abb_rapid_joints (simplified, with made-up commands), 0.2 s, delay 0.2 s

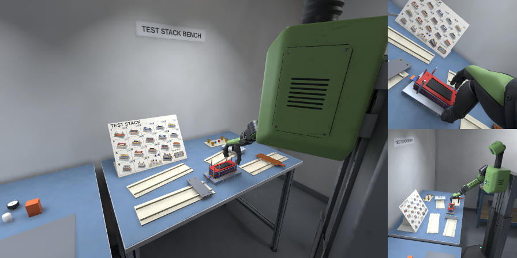R joints -38 50 133 -64 66, 316 -337 118, 4 -4 -100, 91 -41 6, 69, tips 15 5 125, 24 89 126, 6 88 126, -10 40 66. Torso joints 829. Base. Camera 42 461 559, 51 -80 -32, -84 -54 1
MoveAbsJ [-38.2,49.8,132.6,-64.2,65.8], v10, fine, tool0;
g_MoveTo 69.0;
Set_thumb [14.7,4.6,124.7];
Set_index [23.7,88.7,125.6];
Set_middle [6.4,88.5,125.5];
Set_ring [-10.2,40.4,65.8];
Set_torso [829.1];
Set_base [0.0,0.0,0.0];

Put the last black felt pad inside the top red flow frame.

MoveAbsJ [-41.1,53.7,133.3,-62.1,70.9], v80, fine, tool0;
g_MoveTo 69.5;
Set_thumb [14.9,4.4,124.6];
Set_index [23.6,89.0,125.8];
Set_middle [6.4,88.7,125.5];
Set_ring [-10.3,40.4,65.0];
